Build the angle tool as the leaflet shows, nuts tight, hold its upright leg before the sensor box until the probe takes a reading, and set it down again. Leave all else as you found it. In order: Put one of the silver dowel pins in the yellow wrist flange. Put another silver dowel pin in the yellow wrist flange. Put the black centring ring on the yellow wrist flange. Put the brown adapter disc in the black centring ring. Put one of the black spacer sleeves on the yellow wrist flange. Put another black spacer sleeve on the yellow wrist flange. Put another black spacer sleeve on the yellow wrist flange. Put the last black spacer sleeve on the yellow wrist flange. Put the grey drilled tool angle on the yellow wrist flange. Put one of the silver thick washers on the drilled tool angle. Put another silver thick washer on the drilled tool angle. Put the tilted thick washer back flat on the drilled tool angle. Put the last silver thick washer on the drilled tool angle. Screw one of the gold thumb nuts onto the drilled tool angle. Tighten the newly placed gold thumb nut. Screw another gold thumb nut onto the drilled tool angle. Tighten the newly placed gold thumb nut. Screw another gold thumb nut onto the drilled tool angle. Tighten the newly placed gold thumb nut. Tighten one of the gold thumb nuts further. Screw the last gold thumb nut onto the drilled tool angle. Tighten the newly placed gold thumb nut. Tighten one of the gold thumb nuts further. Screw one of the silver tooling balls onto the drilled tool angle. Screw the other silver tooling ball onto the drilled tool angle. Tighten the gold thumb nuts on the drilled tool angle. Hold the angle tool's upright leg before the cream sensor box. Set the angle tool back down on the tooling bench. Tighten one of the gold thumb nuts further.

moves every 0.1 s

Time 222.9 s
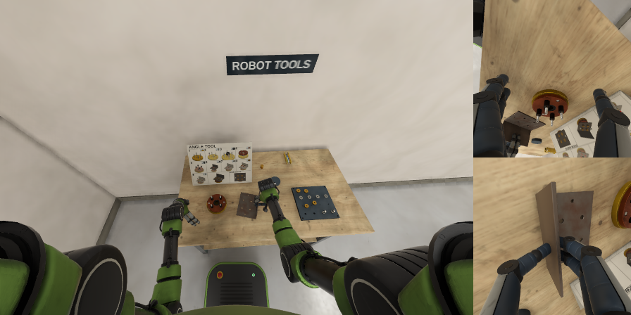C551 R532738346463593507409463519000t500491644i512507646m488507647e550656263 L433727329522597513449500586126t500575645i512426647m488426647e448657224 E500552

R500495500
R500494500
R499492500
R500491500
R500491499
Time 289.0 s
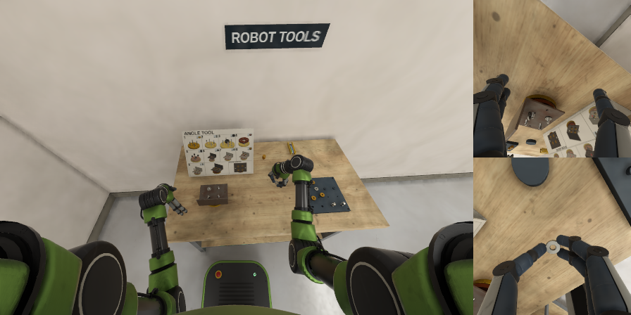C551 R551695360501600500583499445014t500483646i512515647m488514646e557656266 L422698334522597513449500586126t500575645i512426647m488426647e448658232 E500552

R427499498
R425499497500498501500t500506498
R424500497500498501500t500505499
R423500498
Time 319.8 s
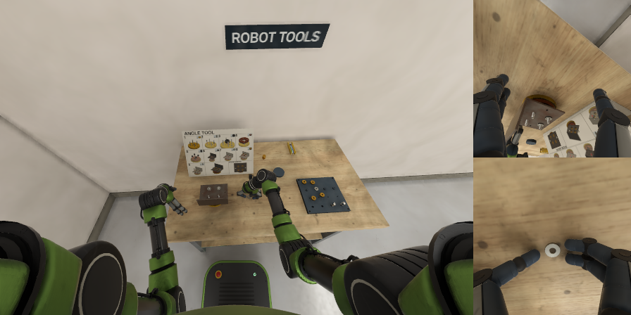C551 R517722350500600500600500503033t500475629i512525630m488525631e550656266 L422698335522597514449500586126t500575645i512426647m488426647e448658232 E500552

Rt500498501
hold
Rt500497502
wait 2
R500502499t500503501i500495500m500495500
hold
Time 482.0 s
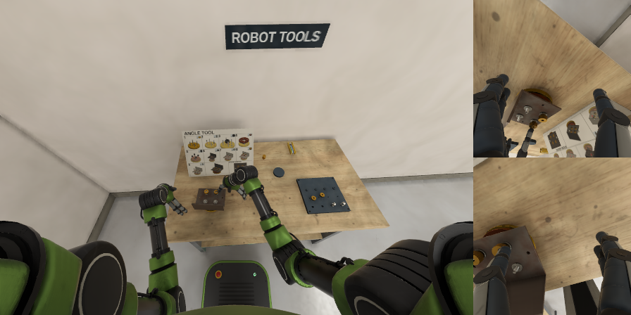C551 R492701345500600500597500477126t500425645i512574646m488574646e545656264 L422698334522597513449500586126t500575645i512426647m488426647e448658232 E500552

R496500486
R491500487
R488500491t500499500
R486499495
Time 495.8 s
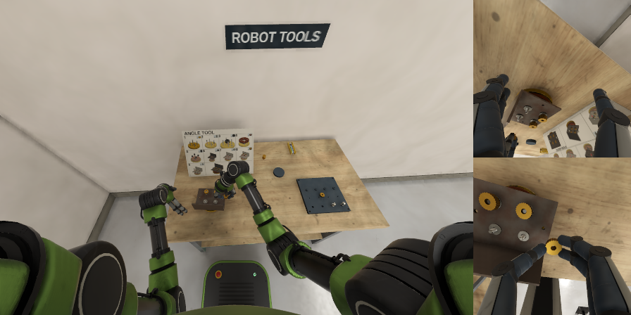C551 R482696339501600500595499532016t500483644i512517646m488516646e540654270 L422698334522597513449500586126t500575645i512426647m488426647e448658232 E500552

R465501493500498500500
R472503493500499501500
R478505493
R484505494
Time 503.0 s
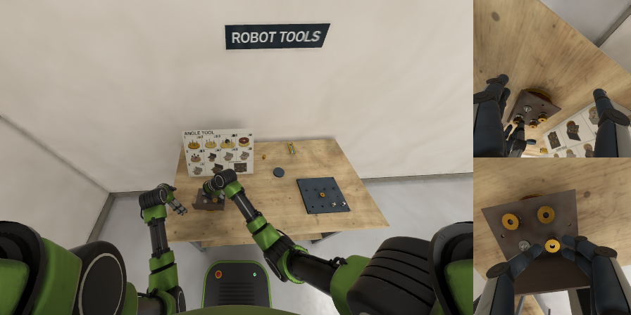C551 R469699337500600500599500488033t500474645i512524646m488524646e538654266 L422698334522597513449500586126t500575645i512426647m488426647e448658232 E500552

Ri500505500
hold
hold
hold
R505500499500499500500t500491500i500509500m500509500
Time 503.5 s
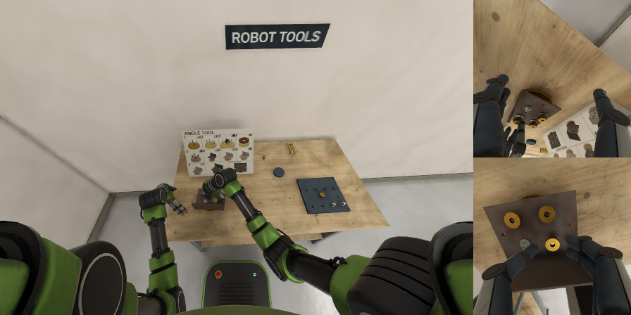C551 R469698338500600500599500489041t500470645i512529646m488528646e538654266 L422698334522597513449500586126t500575645i512426647m488426647e448658232 E500552

R510500499500497500500t500483500i500517500m500517500
R519499498500495500500t500476500i500524500m500524500
R525499498500494500500t500474500i500526500m500527500
R529499498500494500500t500474500i500523501m500528500
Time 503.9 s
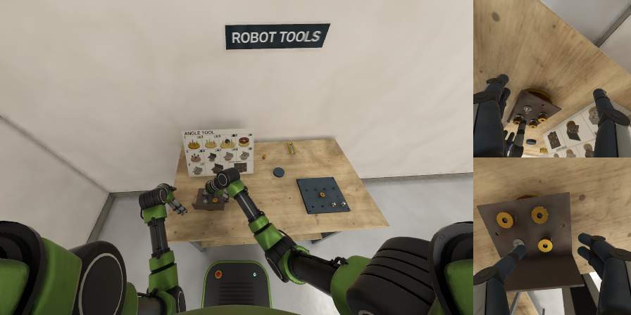C551 R474698337500600500600500493089t500446646i512552647m488552647e540655265 L422698334522597513449500586126t500575645i512426647m488426647e448658232 E500552

R529500498500494500500t500479500i500518501m500522500
R526501498500495500500i500514499
R521502498
R516503498
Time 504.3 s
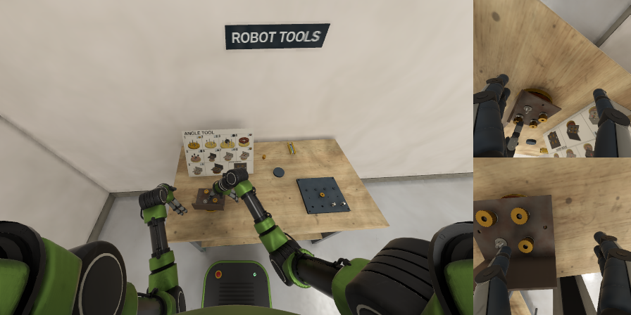C551 R481698337500600500600500499126t500426646i512572647m488574647e543656263 L422698334522597514449500586126t500575645i512426647m488426647e448658232 E500552

R511502498i500501500
R507501498
hold
hold
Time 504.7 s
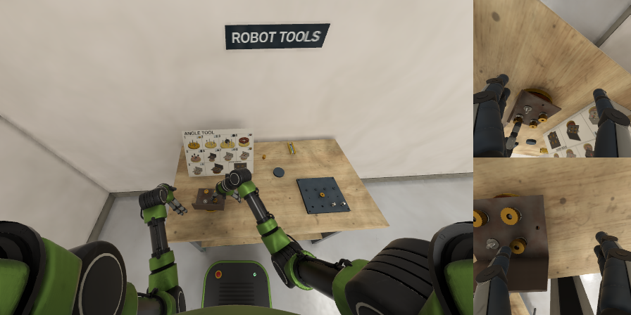C551 R485699337500600500600500499126t500425646i512574647m488574647e544656262 L422698334522597513449500586126t500575645i512426647m488426647e448658232 E500552

R501500499
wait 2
R500501499
R501503499
R501504499
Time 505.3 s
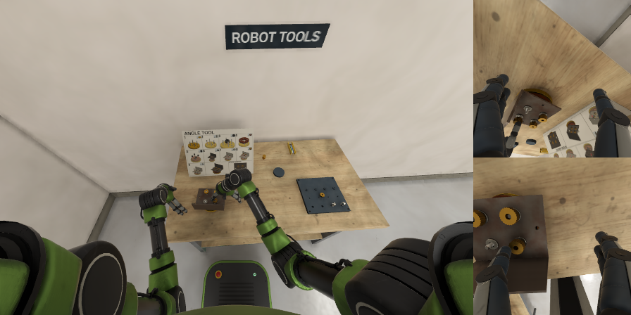C551 R485700337500600500600500499126t500425646i512574647m488574647e544656262 L422698334522597513449500586126t500575645i512426647m488426647e448658232 E500552

R501505500
R501504502
R501503504
R503502507t500501500
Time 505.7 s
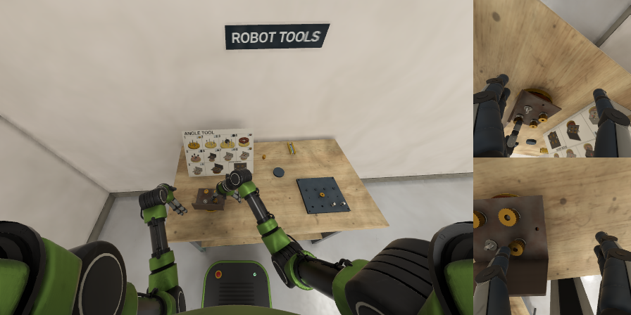C551 R485700337499600500600501500126t500424645i512574647m488574647e544656262 L422698335522597514449500586126t500575645i512426647m488426647e448658232 E500552

R506502510
R511501509t500503501
R515501506
R517500500500500499500t500505502
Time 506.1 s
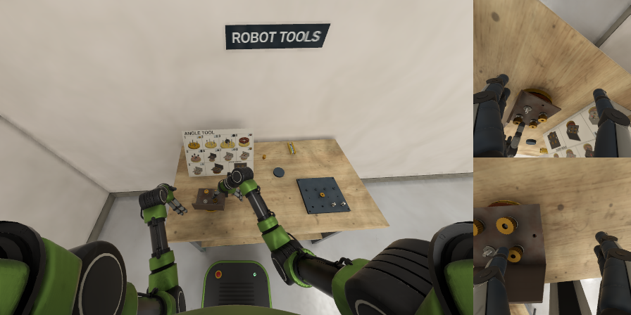C551 R487701340499600500600501500126t500422644i512574647m488574647e544656264 L422698335522597513449500586126t500575645i512426647m488426647e448658232 E500552

R517500495
R514500491t500506503
R511501488
R506501485t500506502
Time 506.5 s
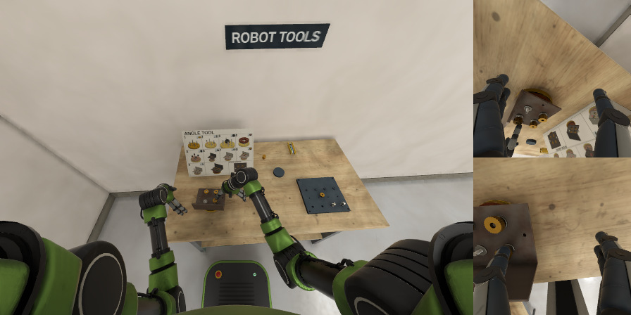C551 R491700339499600500600501499126t500424645i512574647m488574647e546657261 L422698334522597514449500586126t500575645i512426647m488426647e448658232 E500552

R502501484
R496501484
R492501485
R488501488t500500501
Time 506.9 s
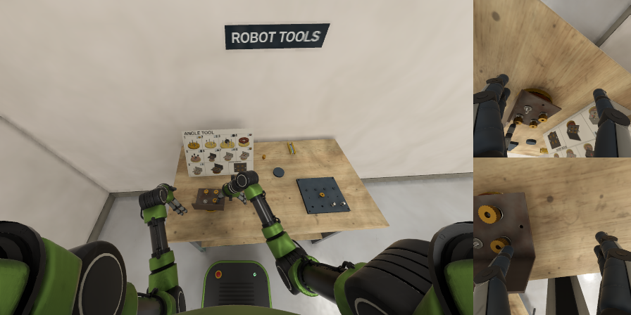C551 R491700335499600500600501499126t500429647i512574647m488574647e547657258 L422698334522597513449500586126t500575645i512426647m488426647e448658232 E500552

R485502492t500498500
R484502497t500497499
R484503502t500496499
R487503508t500495498
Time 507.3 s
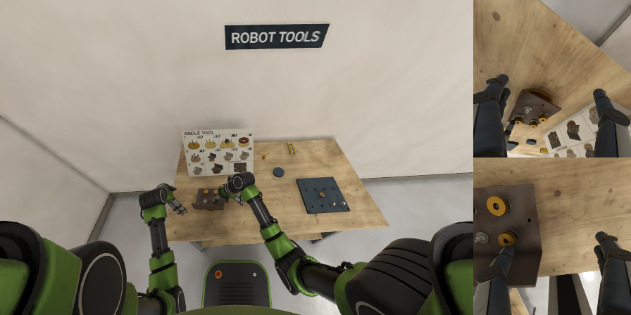C551 R487700334499600500600501500126t500428647i512574647m488574647e546657259 L422698335522597514449500586126t500575645i512426647m488426647e448658232 E500552

R491503513
R496502515t500498499
R501502515
R507501513
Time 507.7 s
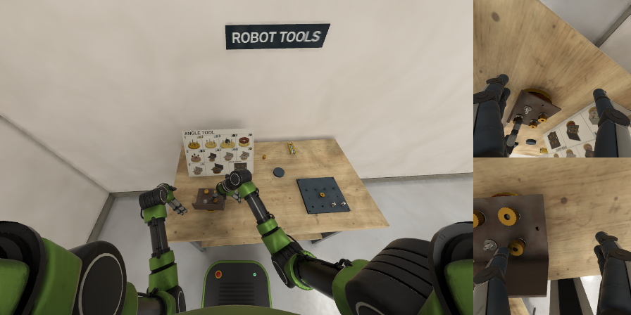C551 R485701338499600500600501500126t500422644i512574647m488574647e544656262 L422698335522597513449500586126t500575645i512426647m488426647e448658232 E500552

R511500509t500503501
R514500506
R515500502t500506502
R515500497t500506503
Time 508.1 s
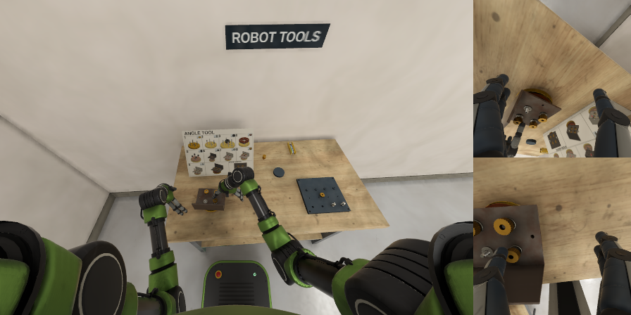C551 R488701340499600500600501499126t500421643i512574647m488574647e544656263 L422698334522597514449500586126t500575645i512426647m488426647e448658232 E500552

R514500492t500507503
R511500488t500507503
R507501485t500507503
R502501483
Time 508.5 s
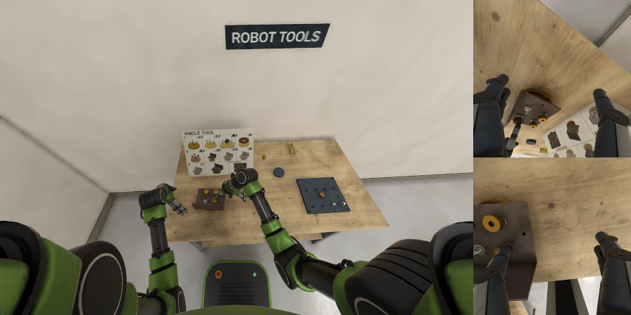C551 R492701338499600500600501499126t500425645i512574647m488574647e546657260 L422698334522597513449500586126t500575645i512426647m488426647e448658232 E500552

R497502483
R493502484
R489502487
R486503492t500499500
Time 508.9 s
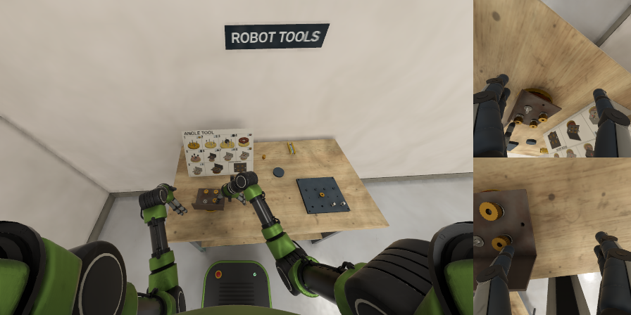C551 R490700334499600500600501499126t500430647i512574647m488574647e547657258 L422698335522597514449500586126t500575645i512426647m488426647e448658232 E500552

R483503496
R484504502t500496499
R485504507t500495498
R489504512t500494497
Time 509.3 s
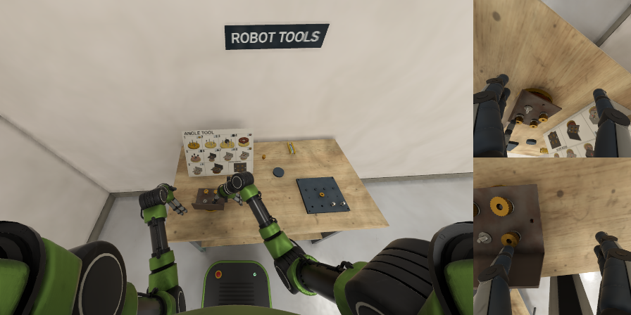C551 R485701334498600500600502500126t500427647i512574647m488574647e545657260 L422698335522597514449500586126t500575645i512426647m488426647e447658233 E500552

R494503514t500497498
R501501514
R506499514
R511499510t500502501
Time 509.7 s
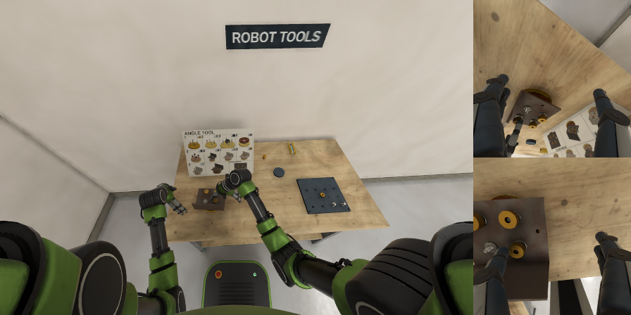C551 R485701338500600500600500500126t500422644i512574647m488574647e544656263 L422698335522597513449500586126t500575645i512426647m488426647e448658232 E500552

R514499507t500503502
R516499502t500504502
R516499497
R514499492t500506503
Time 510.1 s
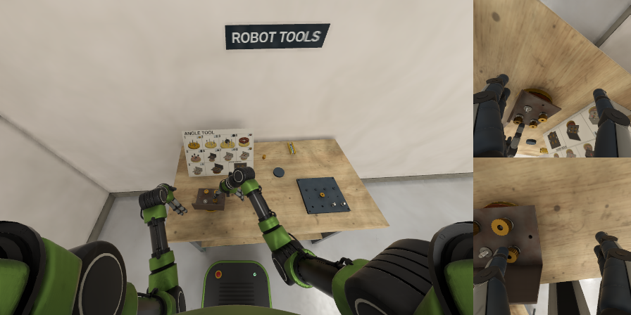C551 R489701340500600500600500499126t500422644i512574647m488574647e545656263 L422698334522597514449500586126t500575645i512426647m488426647e448658232 E500552

R512499488
R507500487t500505502
R503501488t500505502
hold
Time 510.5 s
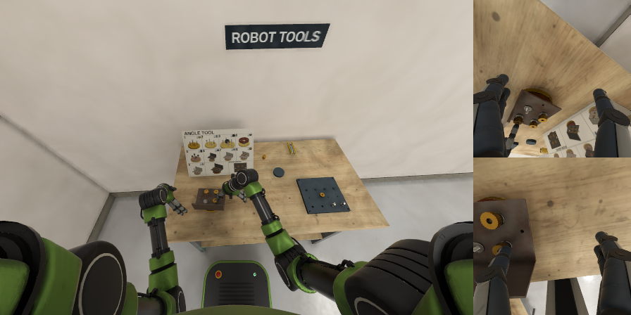C551 R492700337500600500600500499126t500426646i512574647m488574647e546657260 L422698334522597514449500586126t500575645i512426647m488426647e448658232 E500552

hold
hold
R499501497t500501500
Rt500499500
hold
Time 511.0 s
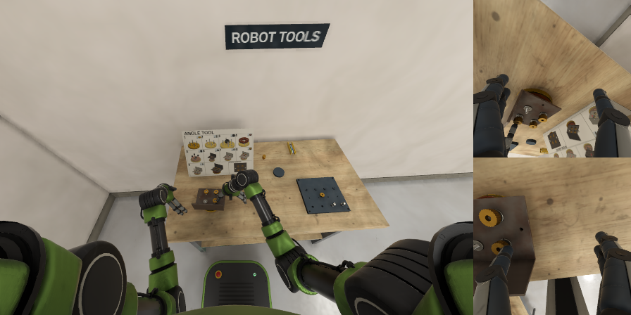C551 R492700336499600500600501499126t500428647i512574647m488574647e547657259 L422698334522597513449500586126t500575645i512426647m488426647e448658232 E500552

R500501496t500498499
R500502494
R498503492t500497499
R495503490t500497499
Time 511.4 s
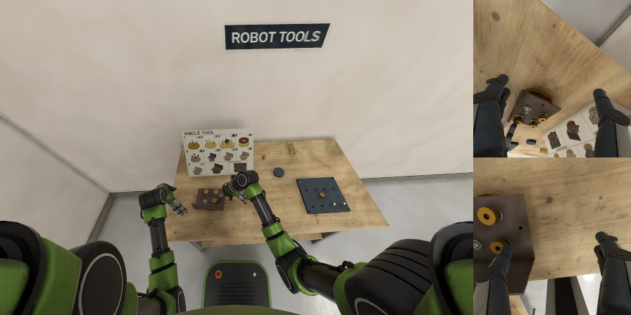C551 R492700336499600500600501499126t500427646i512574647m488574647e547657258 L422698334522597513449500586126t500575645i512426647m488426647e448658232 E500552

R492502489
R488502490t500496498
R485501495
R483500500t500496498
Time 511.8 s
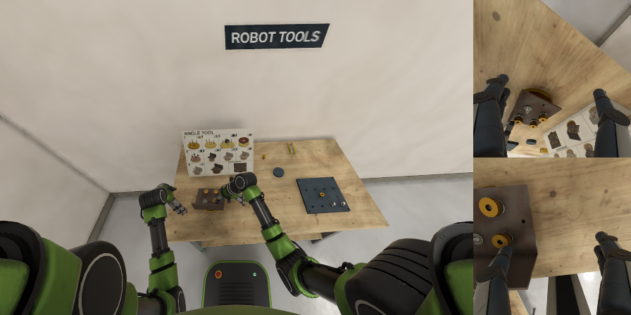C551 R490701333499600500600501499126t500426646i512574647m488574647e547657257 L422698335522597514449500586126t500575645i512426647m488426647e447658232 E500552

R485500506
R488500511
R493500513
R498500513
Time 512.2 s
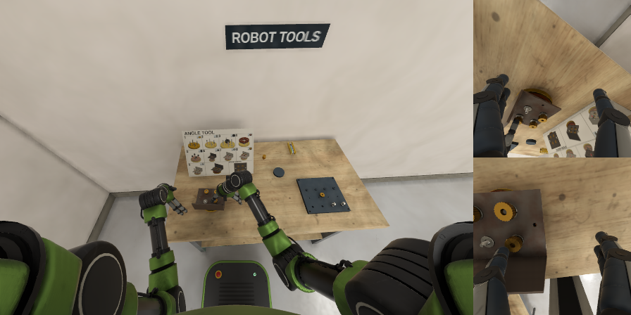C551 R485701335500600500600500500126t500422644i512574647m488574647e545657261 L422698335522597513449500586126t500575645i512426647m488426647e448658232 E500552

R503500512t500502501
R509500511
R512501508t500503501
R515501504
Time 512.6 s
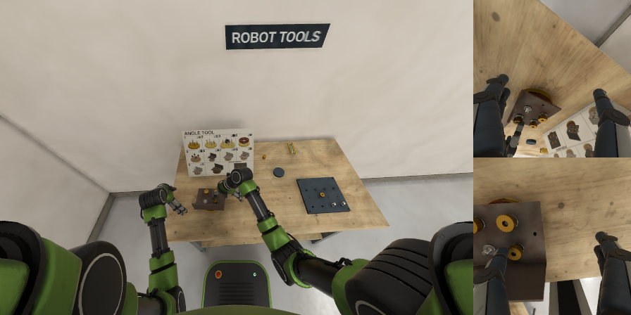C551 R486701339500600500600500500126t500421644i512574647m488574647e544656263 L422698334522597513449500586126t500575645i512426647m488426647e448658232 E500552

R515501499t500504502
R515501494t500505502
R512501490t500506503
R509501486
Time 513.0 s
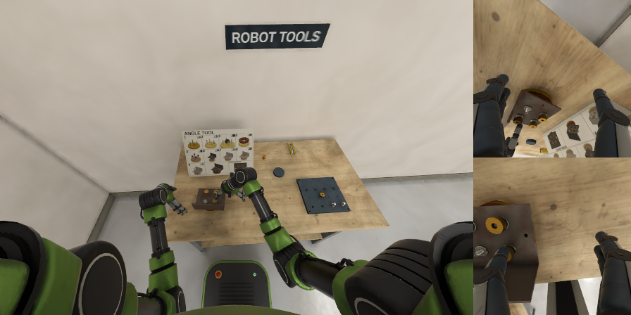C551 R491701339499600500600501500126t500423644i512574647m488574647e546657262 L422698334522597513449500586126t500575645i512426647m488426647e448658232 E500552

R504501484t500506503
R499501483
R494502483t500505502
R489502486
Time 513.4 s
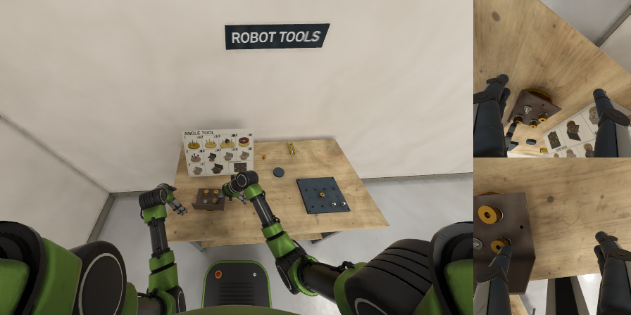C551 R491701335499600500600501499126t500427647i512574647m488574647e547657258 L422698334522597513449500586126t500575645i512426647m488426647e448658232 E500552

R486502490
R484502495
R485502501t500499499
R486502507t500497499
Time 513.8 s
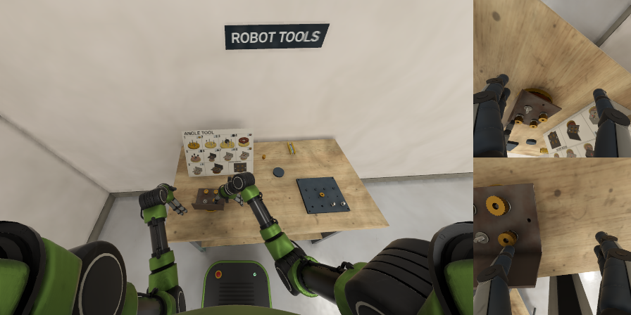C551 R487701333499600500600501500126t500430647i512574647m488574647e546657258 L422698335522597514449500586126t500575645i512426647m488426647e448658232 E500552

R490502512t500496498
R494502515t500496499
R500502516t500498499
R506501515
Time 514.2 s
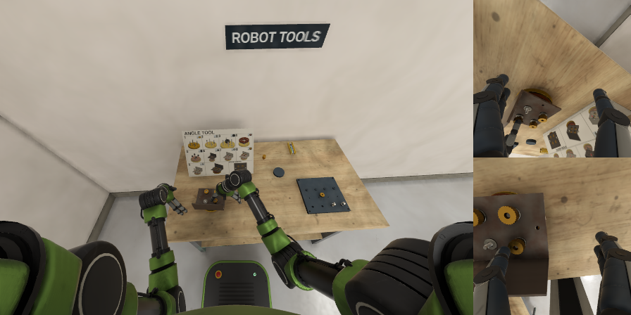C551 R485701337499600500600501500126t500423645i512574647m488574647e544656262 L422698335522597513449500586126t500575645i512426647m488426647e448658232 E500552

R510501511
R514499506
R515499501t500503502
R516500496t500504502
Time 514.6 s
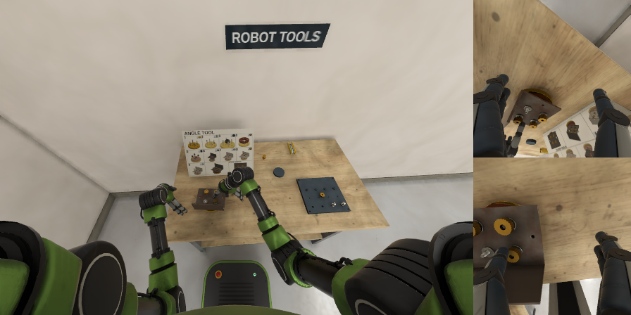C551 R487701340500600500600500500126t500422644i512574647m488574647e544656263 L422698334522597513449500586126t500575645i512426647m488426647e448658232 E500552

R514500492t500505502
R512500488
R508500485t500505502
R503500483t500505502
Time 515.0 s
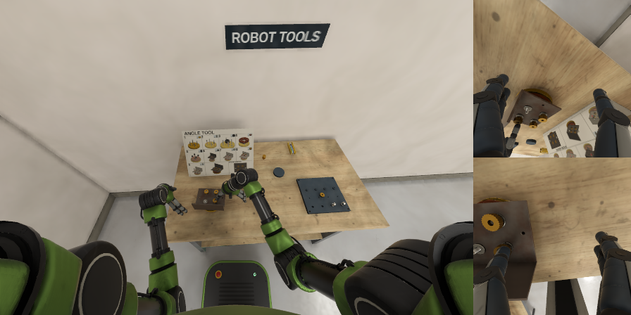C551 R492701338499600500600501499126t500424645i512574647m488574647e546657260 L422698334522597513449500586126t500575645i512426647m488426647e448658232 E500552

R497501483
R492501485
R488501489
R485502493t500499500
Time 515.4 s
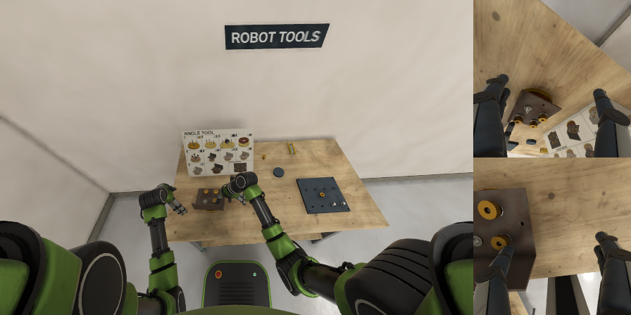C551 R490701334499600500600501499126t500429647i512574647m488574647e547657257 L422698335522597514449500586126t500575645i512426647m488426647e448658232 E500552

R484502498t500498500
R485502503t500497499
R487502508t500496499
R491502513t500496499
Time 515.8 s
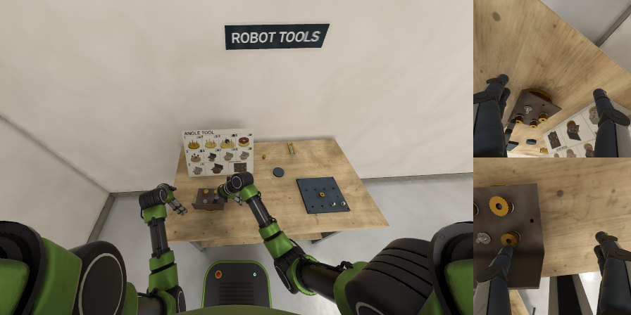C551 R486701334499600500600501500126t500426646i512574647m488574647e545657260 L422698335522597514449500586126t500575645i512426647m488426647e448658233 E500552

R496502515t500498499
R501501515
R506500513
R511500509t500503501
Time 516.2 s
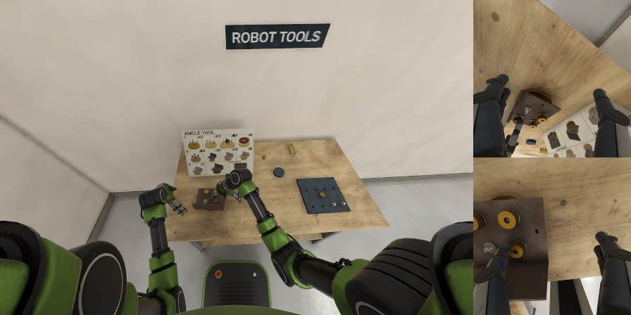C551 R485701338500600500600500500126t500422644i512574647m488574647e544656263 L422698334522597513449500586126t500575645i512426647m488426647e448658232 E500552

R514499505
R516500501t500505502
R516500496
R514500491t500505502
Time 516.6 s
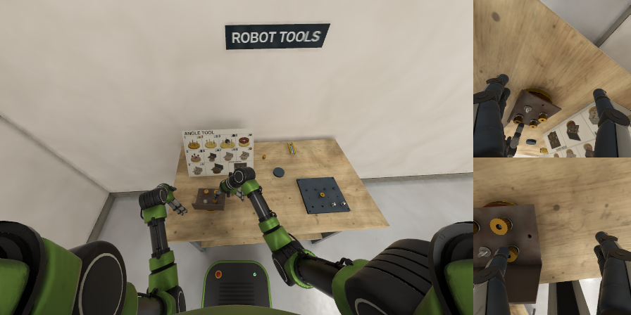C551 R489701340499600500600501500126t500423644i512574647m488574647e545656263 L422698334522597514449500586126t500575645i512426647m488426647e448658232 E500552

R511500488t500505502
R505500488t500505502
R501500491t500505502
R499501494t500504502
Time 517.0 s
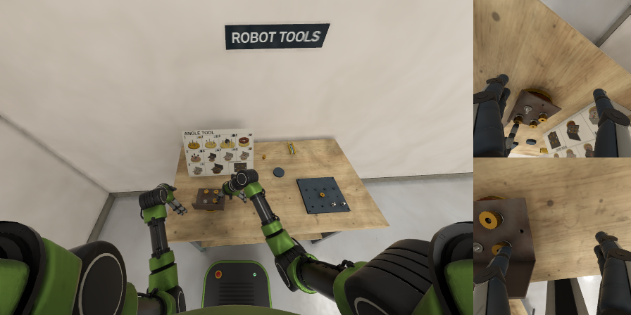C551 R492701337500600500600500499126t500426646i512574647m488574647e546657260 L422698334522597514449500586126t500575645i512426647m488426647e448658232 E500552

R499501496
Rt500501501
hold
hold
R499501495t500499500
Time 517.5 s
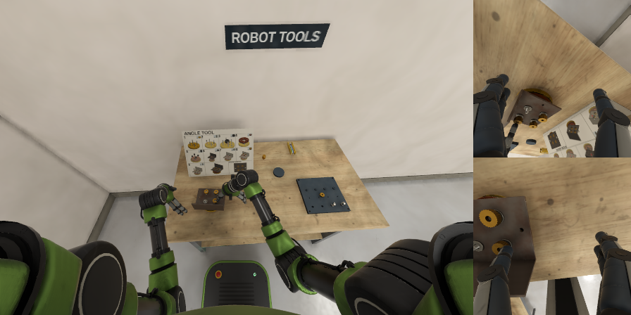C551 R491701337499600500600501499126t500427647i512574647m488574647e547657259 L422698334522597513449500586126t500575645i512426647m488426647e448658232 E500552

R499501493t500499499
R496501489t500499499
R494501488t500498499
R490501488t500497499
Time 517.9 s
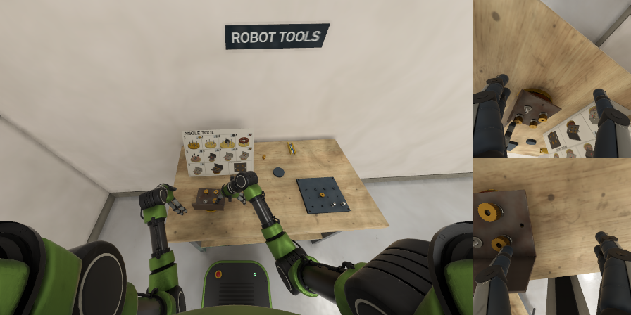C551 R491701334499600500600501499126t500427647i512574647m488574647e547657258 L422698334522597514449500586126t500575645i512426647m488426647e448658232 E500552

R487501491
R485501497t500497498
R485501503
R486500508
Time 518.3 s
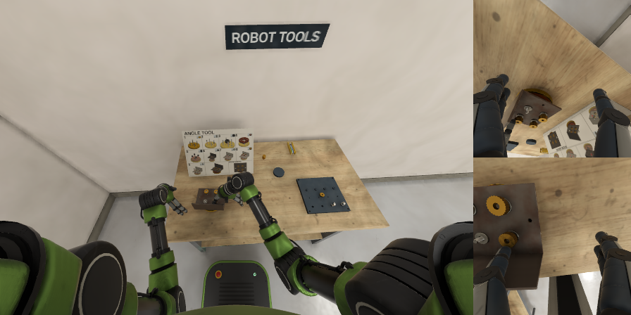C551 R486701334500600500600500500126t500424645i512574647m488574647e546657258 L422698335522597514449500586126t500575645i512426647m488426647e448658232 E500552

R489500512
R495499514t500499500
R501499515
R507499514t500501501
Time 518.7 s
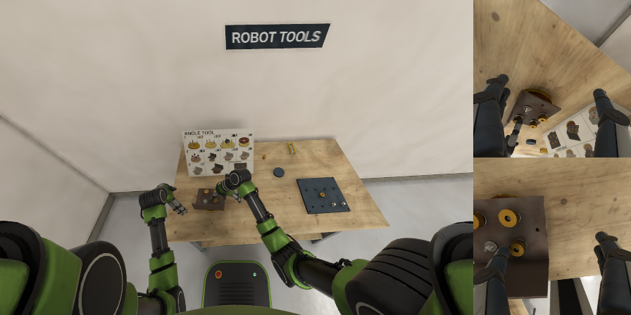C551 R485701338500600500600500500126t500422644i512574647m488574647e544656262 L422698334522597513449500586126t500575645i512426647m488426647e448658232 E500552

R510501511t500502501
R513500507
R515500502t500503502
R515500497
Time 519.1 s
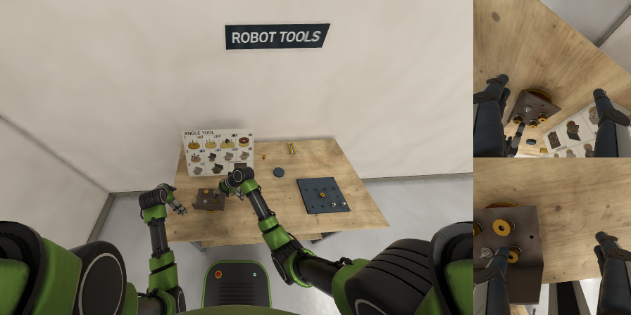C551 R488701340500600500600500500126t500422645i512574647m488574647e544656264 L422698334522597514449500586126t500575645i512426647m488426647e448658232 E500552

R514500492t500504502
R511500487
R507500484t500505502
R502501482
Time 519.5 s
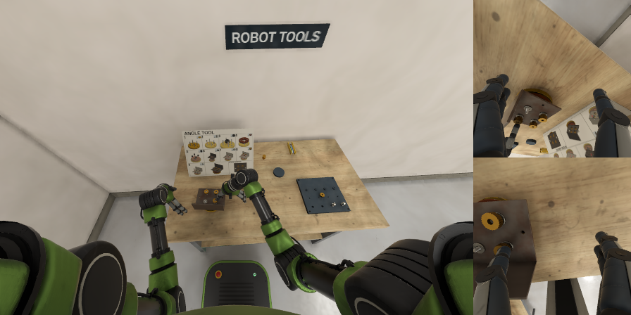C551 R491701337499600500600501499126t500425646i512574647m488574647e546657260 L422698334522597514449500586126t500575645i512426647m488426647e448658232 E500552

R497501482t500504501
R492502485
R488502489
R485501494
